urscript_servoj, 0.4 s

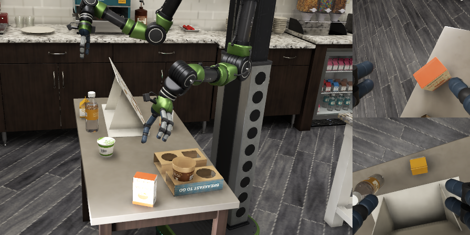R joints 25 19 99 45 -107 105, 565 -358 326, 9 0 -100, -41 -91 -4, 79, tips 0 -48 146, 12 48 147, -12 47 147. L joints 22 0 102 21 -77 60, 563 412 230, 50 50 -71, 19 -86 -47, 88, tips 0 53 145, 12 -52 147, -12 -52 147. Torso joints 822. Base. Camera 1110 1503 811, -46 -80 -38, -88 48 6
servoj([0.4352, 0.3291, 1.7240, 0.7777, -1.8663, 1.8388]) # right
rq_move(96) # right
set_thumb([0.000, -0.048, 0.146]) # right
set_index([0.012, 0.048, 0.147]) # right
set_middle([-0.012, 0.047, 0.147]) # right
servoj([0.3779, 0.0026, 1.7731, 0.3655, -1.3399, 1.0390]) # left
rq_move(78) # left
set_thumb([0.000, 0.053, 0.145]) # left
set_index([0.012, -0.052, 0.147]) # left
set_middle([-0.012, -0.052, 0.147]) # left
set_torso([0.822])
set_base([0.000, 0.000, 0.0000])

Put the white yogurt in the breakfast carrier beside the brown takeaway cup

set_middle([-0.012, 0.048, 0.147]) # right
servoj([0.2666, 0.0403, 1.7513, 0.2576, -1.3275, 0.4336]) # left
rq_move(77) # left
